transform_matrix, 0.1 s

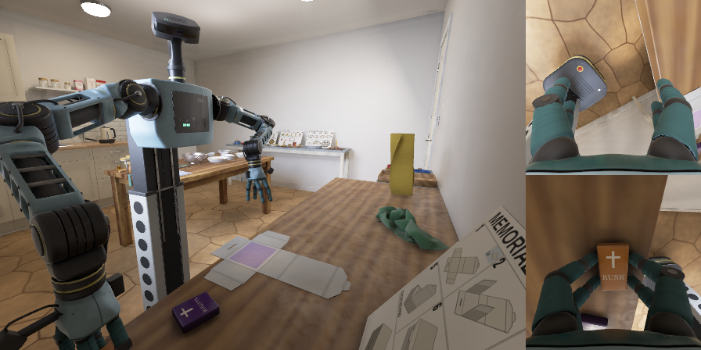R 384 -571 16, 0 0 -100, -100 9 0, 39, tips 19 -28 131, 19 28 131, -19 28 131, -19 -27 131. L 318 151 60, 17 -12 -98, 81 -54 21, 112, tips 19 66 131, 19 -66 131, -19 -66 131, -19 66 131. Base. Camera 743 -733 377, -41 89 -21, 91 42 0
right matrix: -0.091 -0.996 -0.003 0.384 -0.996 0.091 0.002 -0.571 -0.001 0.003 -1.000 0.016; gripper: 0.039; thumb: 0.019 -0.028 0.131; index: 0.019 0.028 0.131; middle: -0.019 0.028 0.131; ring: -0.019 -0.027 0.131
left matrix: 0.555 0.814 0.171 0.318 0.832 -0.542 -0.117 0.151 -0.002 0.207 -0.978 0.060; gripper: 0.112; thumb: 0.019 0.066 0.131; index: 0.019 -0.066 0.131; middle: -0.019 -0.066 0.131; ring: -0.019 0.066 0.131
base: 0.000 0.000 0.000

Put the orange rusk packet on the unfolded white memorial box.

right matrix: -0.082 -0.997 0.001 0.384 -0.997 0.082 -0.005 -0.570 0.005 -0.001 -1.000 0.044; gripper: 0.032; thumb: 0.019 -0.023 0.130; index: 0.019 0.021 0.130; middle: -0.019 0.020 0.130; ring: -0.019 -0.021 0.129
left matrix: 0.555 0.814 0.172 0.318 0.832 -0.542 -0.117 0.151 -0.002 0.208 -0.978 0.060
